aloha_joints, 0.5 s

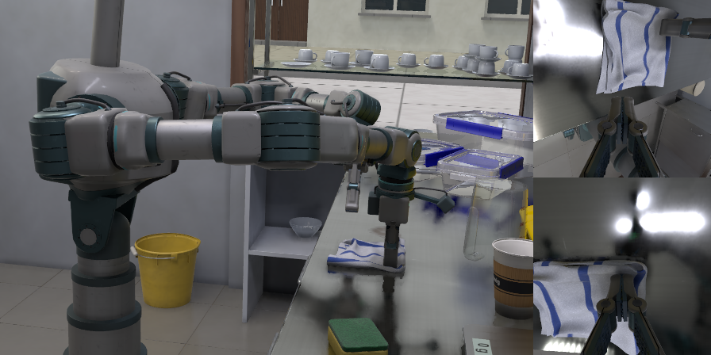R joints 101 4 -104 71 -78 75 -116, 543 67 17, 0 8 -100, 1 -100 -8, 0. L joints 86 65 -79 112 -68 69 -137, 456 204 79, 1 -57 -82, 2 -82 57, 0. Torso joints 286. Base. Camera 565 -1333 501, -18 96 -24, 98 19 3
[1.498, 1.143, -1.373, 1.952, -1.188, 1.198, -2.390, 0.00, 1.770, 0.067, -1.815, 1.241, -1.356, 1.303, -2.016, 0.00, 0.286, 0.000, 0.000, 0.000]

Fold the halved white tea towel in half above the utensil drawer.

[1.449, 1.149, -1.364, 1.951, -1.149, 1.133, -2.434, 0.00, 1.807, 0.084, -1.778, 1.362, -1.347, 1.288, -1.913, 0.00, 0.286, 0.000, 0.000, 0.000]
